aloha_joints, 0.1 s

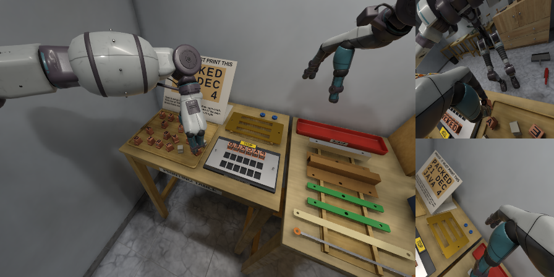R joints 88 65 -28 119 -115 94 -142, 684 -369 256, 0 0 -100, 100 0 0, 119, tips 21 -14 152, 30 130 154, 6 130 155. L joints 127 31 -100 99 129 -87 -99, 603 26 87, 0 0 -100, 95 31 0, 5, tips 21 -39 153, 24 -74 155, 9 -55 79. Torso joints 340. Base. Head -3 46. Camera 243 -4 491, 70 -3 -72, -5 -100 0
[2.223, 0.544, -1.739, 1.719, 2.255, -1.517, -1.723, 0.04, 0.021, -0.039, 0.153, 0.024, -0.074, 0.155, 0.009, -0.055, 0.079, 1.530, 1.126, -0.487, 2.077, -2.012, 1.649, -2.478, 1.00, 0.021, -0.014, 0.152, 0.030, 0.130, 0.154, 0.006, 0.130, 0.155, 0.340, 0.000, 0.000, 0.000, -0.050, 0.800]

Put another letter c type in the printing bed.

[2.216, 0.572, -1.740, 1.739, 2.261, -1.415, -1.603, 0.00, 0.023, -0.054, 0.149, 0.026, -0.060, 0.151, 0.009, -0.055, 0.079, 1.521, 1.129, -0.488, 2.079, -2.015, 1.642, -2.477, 1.00, 0.021, -0.013, 0.152, 0.030, 0.130, 0.154, 0.006, 0.130, 0.155, 0.345, 0.000, 0.000, 0.000, -0.050, 0.800]
